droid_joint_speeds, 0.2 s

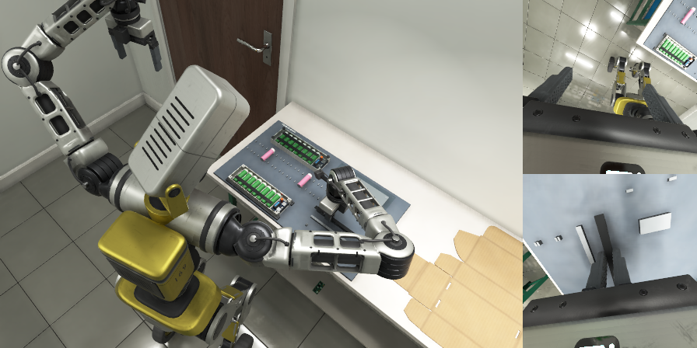R joints 105 73 -121 115 -93 73 -32, 371 -334 34, 0 0 -100, 96 -28 0, 11. L joints 163 44 -126 85 -44 115 -145, 344 282 448, 0 0 -100, 0 -100 0, 110. Torso joints 378. Base. Camera -281 -384 1076, 54 25 -80, 44 -90 2

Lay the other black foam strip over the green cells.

[0.17, -0.16, 0.21, 0.14, 0.21, 0.29, 0.25, 0.92, -0.01, 0.00, 0.00, -0.01, 0.00, 0.00, -0.01, 0.00, 0.000, 0.000, 0.000, 0.00]
